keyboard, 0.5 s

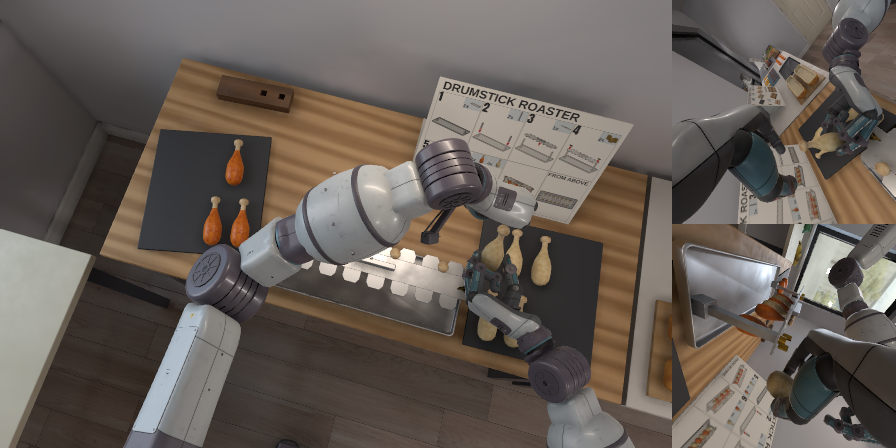R 325 1016 216, 14 23 96, -99 -2 15, 21, tips 22 29 153, 23 86 155, 9 55 79. L 298 888 290, 12 94 32, -96 3 27, 25, tips 21 -26 153, 22 -90 154, 8 -54 93. Base. Camera 1216, 0 96 28, 100 0 0

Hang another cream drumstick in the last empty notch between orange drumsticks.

R> a29 r43 w42 i11 q2 l2 x15
